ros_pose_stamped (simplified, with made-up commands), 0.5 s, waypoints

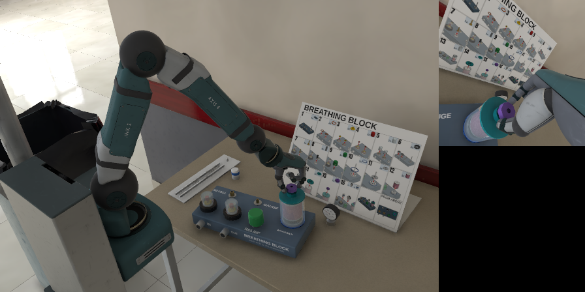R 474 -230 182, 0 -1 -100, 86 -51 0, 19, tips 14 23 125, 15 70 125, 7 44 70. Base. Camera -354 -816 996, 58 61 -54, 66 -74 -12
pose: {position: {x: 0.4740, y: -0.2302, z: 0.1816}, orientation: {x: 0.868, y: 0.497, z: -0.001, w: 0.003}}
gripper: {position: 0.0188}
thumb: {thumb_x: 0.0142, thumb_y: 0.0231, thumb_z: 0.1249}
index: {index_x: 0.0146, index_y: 0.0696, index_z: 0.1251}
middle: {middle_x: 0.0067, middle_y: 0.0443, middle_z: 0.0700}
base: {forward: 0.0000, left: 0.0000, turn_left: 0.000}

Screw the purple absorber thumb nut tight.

pose: {position: {x: 0.4744, y: -0.2302, z: 0.1820}, orientation: {x: 0.868, y: 0.496, z: -0.002, w: 0.004}}
gripper: {position: 0.0075}
thumb: {thumb_x: -0.0051, thumb_y: 0.0320, thumb_z: 0.1239}
index: {index_x: 0.0334, index_y: 0.0620, index_z: 0.1248}
middle: {middle_x: 0.0067, middle_y: 0.0443, middle_z: 0.0701}
